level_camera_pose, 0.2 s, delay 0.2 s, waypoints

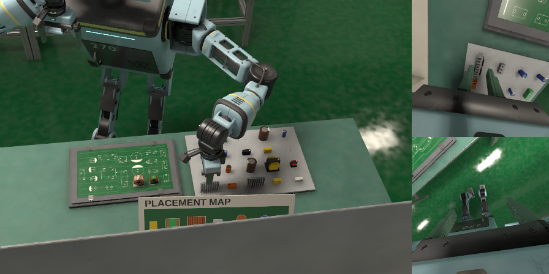R -409 1118 1334, 0 100 0, -98 0 19, 110. L 82 1331 965, 0 100 0, -16 0 99, 28. Base. Camera 2267, 4 76 65, 100 -6 0
R398779583500600500402500519110 L521833491500600500484500599028 B500500500

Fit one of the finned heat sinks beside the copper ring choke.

L522835491500600500484500599028
